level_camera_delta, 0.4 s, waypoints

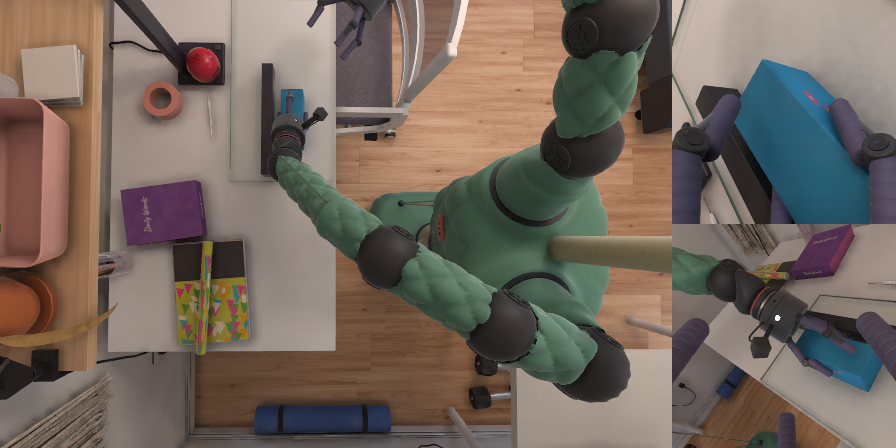R -1 775 412, -63 25 -73, -76 -1 65, 102. L -99 960 335, 0 66 75, 86 38 -33, 68. Camera 1761, 2 100 3, 100 -2 0

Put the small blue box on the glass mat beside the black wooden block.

R500500500500500500500 L500501499500500500510
